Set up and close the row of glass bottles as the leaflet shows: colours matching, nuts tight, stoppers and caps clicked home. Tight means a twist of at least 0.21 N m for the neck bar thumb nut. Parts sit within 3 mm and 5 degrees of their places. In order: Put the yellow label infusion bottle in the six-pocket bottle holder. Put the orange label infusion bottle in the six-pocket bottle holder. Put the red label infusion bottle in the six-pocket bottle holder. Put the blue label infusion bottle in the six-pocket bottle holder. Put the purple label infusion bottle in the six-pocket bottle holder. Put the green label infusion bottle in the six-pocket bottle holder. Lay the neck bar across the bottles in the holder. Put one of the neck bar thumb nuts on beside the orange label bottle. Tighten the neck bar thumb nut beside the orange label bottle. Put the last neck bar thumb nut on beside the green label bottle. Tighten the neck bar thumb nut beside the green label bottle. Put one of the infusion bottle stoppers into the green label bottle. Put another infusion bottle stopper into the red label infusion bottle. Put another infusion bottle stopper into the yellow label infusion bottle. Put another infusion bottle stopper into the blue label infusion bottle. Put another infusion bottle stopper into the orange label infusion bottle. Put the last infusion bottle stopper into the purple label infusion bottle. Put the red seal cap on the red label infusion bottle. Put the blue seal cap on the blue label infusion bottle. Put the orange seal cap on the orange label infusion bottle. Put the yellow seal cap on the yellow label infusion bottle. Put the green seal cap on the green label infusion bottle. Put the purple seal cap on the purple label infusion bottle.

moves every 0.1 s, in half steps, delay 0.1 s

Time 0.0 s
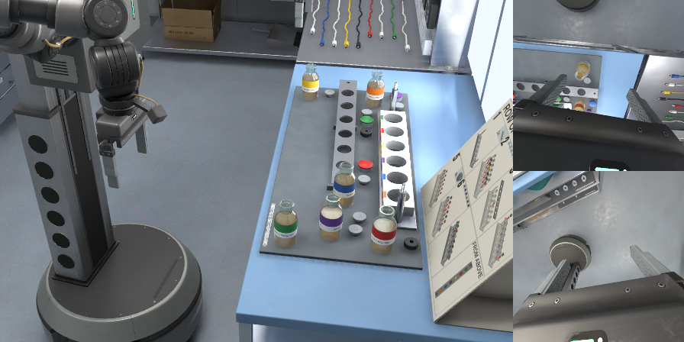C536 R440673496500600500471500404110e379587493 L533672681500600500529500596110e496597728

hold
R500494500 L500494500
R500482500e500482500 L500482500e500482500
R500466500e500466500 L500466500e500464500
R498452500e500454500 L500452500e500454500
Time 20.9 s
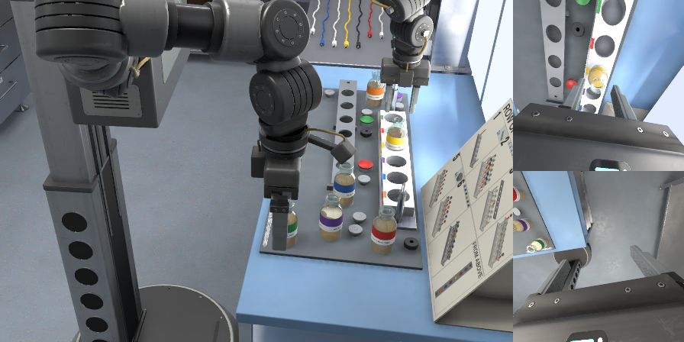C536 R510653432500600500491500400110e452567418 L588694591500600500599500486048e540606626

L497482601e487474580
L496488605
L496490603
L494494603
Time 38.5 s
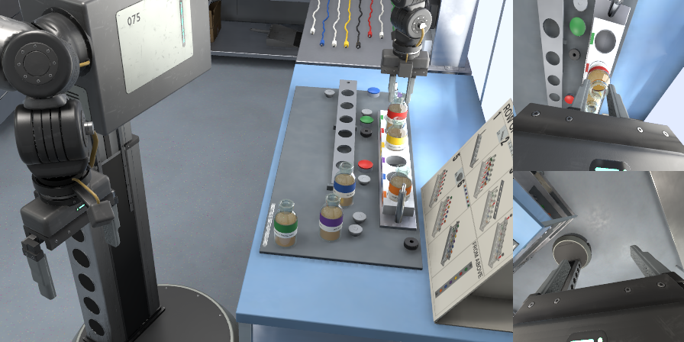C536 R441653407500600500446500416110e382567420 L591697603500600500599500486031e557602648

L500528498e504530502
L500528500e504522498
L500526502
L498514500
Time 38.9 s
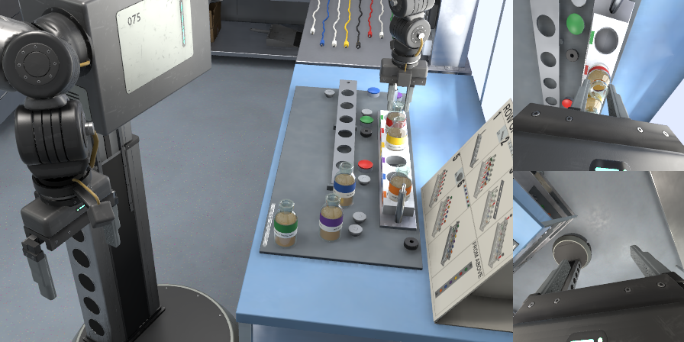C536 R441653407500600500446500416110e382567420 L591703603500600500599500486031e558607647

hold
hold
hold
L500502500500500500517
hold
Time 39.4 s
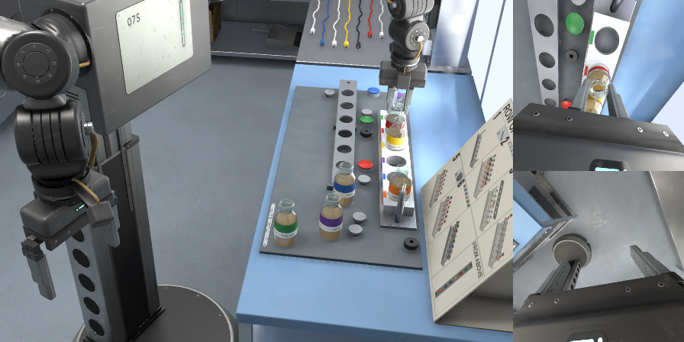C536 R441653406500600500446500416110e382567420 L590704603500600500599500486031e558608647

hold
hold
L500498500
L500486500
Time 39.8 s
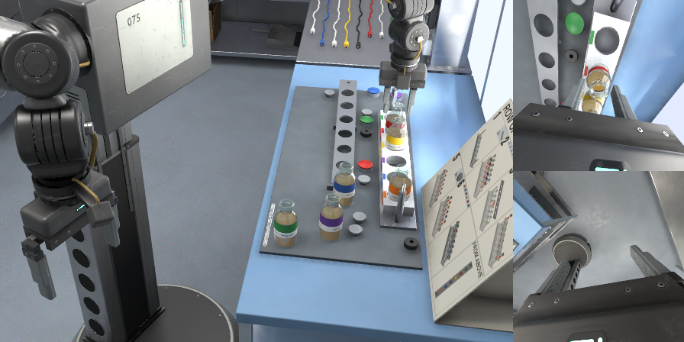C536 R441653407500600500446500416110e382567420 L590704603500600500599500486048e558608647

L498472498
L493458491
L485450477
L470452451
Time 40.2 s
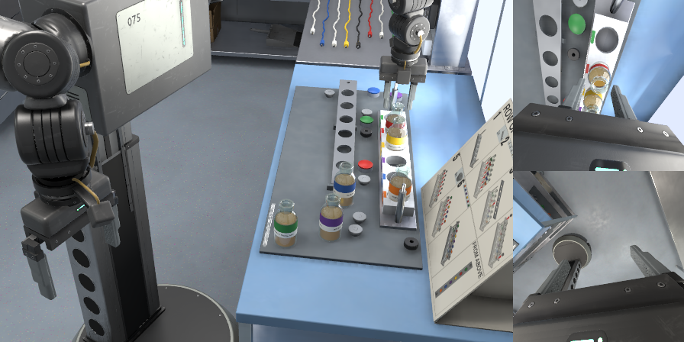C536 R441653407500600500446500416110e382567420 L590699602500600500599500486048e558606648

L455464427
L446476412e518478448
L441484408e521480433
L441488404e520480429
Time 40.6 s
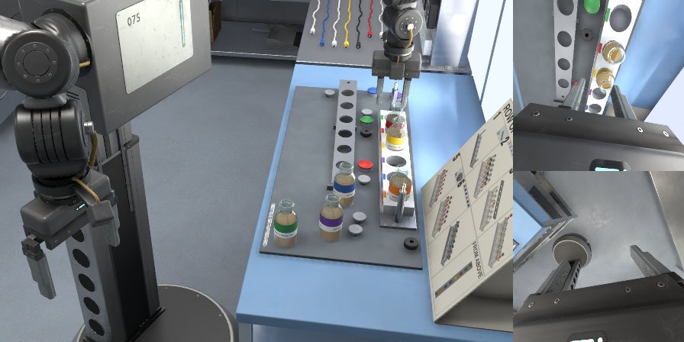C536 R441652407500600500446500416110e382567420 L581691589501600500599499486048e560601641

L441492408
L441494408
L441498406
L441502404
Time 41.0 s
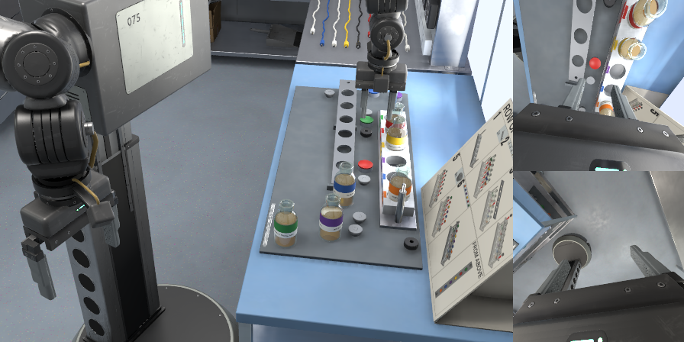C536 R441653407500600500446500416110e382567420 L569689569501600500599499486048e564598625

L441506406e505494401
L444512410
L446518417
L459528438
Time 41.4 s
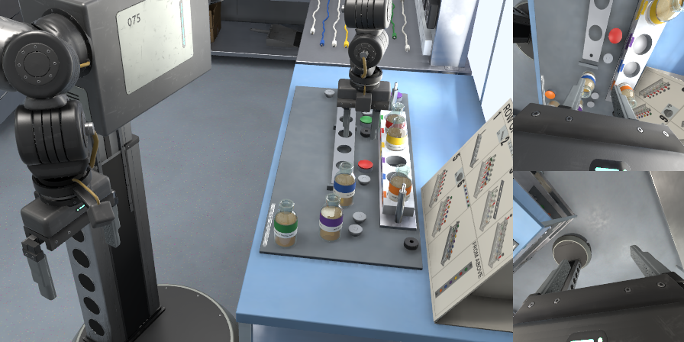C536 R441653406500600500446500416110e382567420 L556690549501600500599500486048e565597604

L476532462
L490528485
L498518496
L500510500
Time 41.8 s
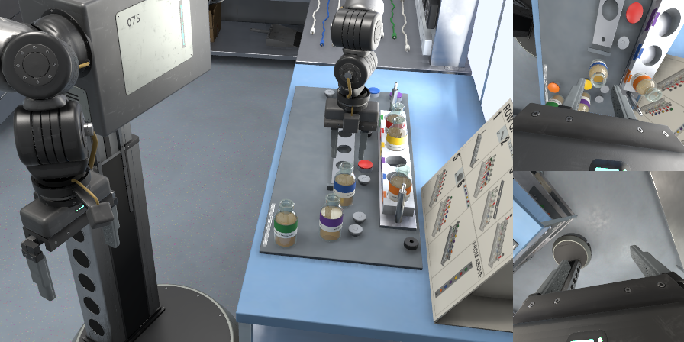C536 R441653406500600500446500416110e382567420 L550696539500600500599500486048e565602593

L500504500
hold
hold
hold
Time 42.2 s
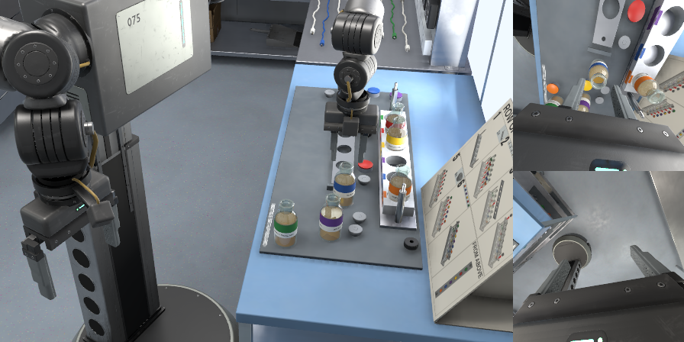C536 R441653406500600500446500416110e382567420 L550698539500600500599500486048e565603592

hold
L500508502
L500516502
L500528500
L500536500
